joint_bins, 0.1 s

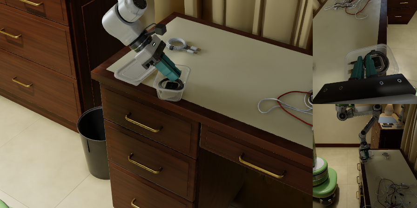R joints -2 103 123 136 -17 -48 82, 575 -350 51, 21 -69 -69, -96 -29 0, 12. Torso joints 330. Camera -319 -884 760, 65 44 -62, 55 -83 -1

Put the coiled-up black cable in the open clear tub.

128 128 128 128 128 128 128 73 128
